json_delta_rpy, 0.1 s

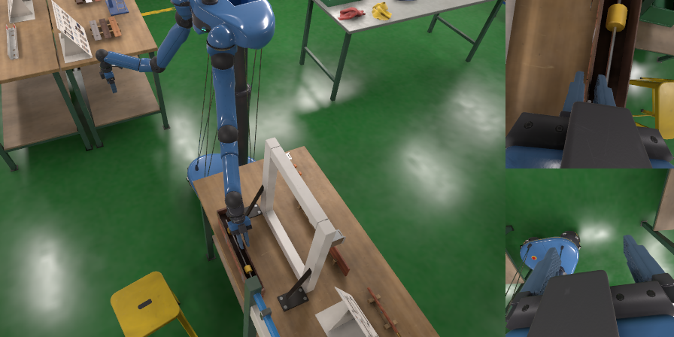R 525 -473 982, 0 0 -100, 0 -100 0, 94. L 335 897 973, 7 57 -82, 99 -12 0, 19. Base. Camera 754 1614 2521, -34 -54 -77, -87 50 3

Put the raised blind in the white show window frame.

{"left": {"position": {"x": -0.1, "y": 0.1, "z": 0.3}, "grip": 0.00}}
